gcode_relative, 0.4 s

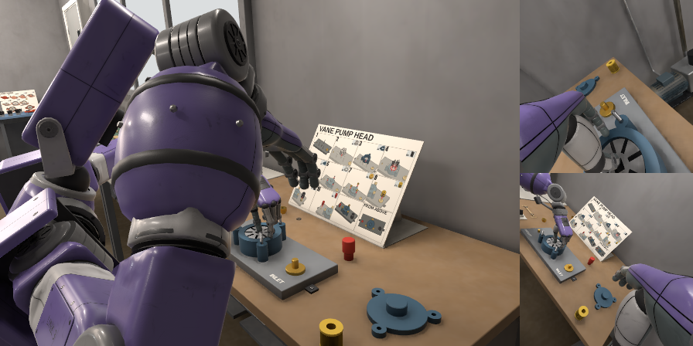R 331 -300 324, 0 -1 -100, 91 42 -1, 96, tips 16 -32 111, 21 125 112, 4 125 113, -13 126 109. L 523 78 85, 1 -4 -100, -12 99 -4, 17, tips 15 -25 125, 15 -69 126, 6 -44 68, -10 -41 61. Base. Camera 104 -717 517, 44 85 -30, 87 -48 -7

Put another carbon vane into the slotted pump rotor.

T2 G91 G1 X0.2 Y1.0 Z4.9 A0.0 B0.0 C0.5 S17.9
T2 M100 (middle) 0.1 0.4 5.8
T2 M100 (ring) 0.1 -0.2 2.7
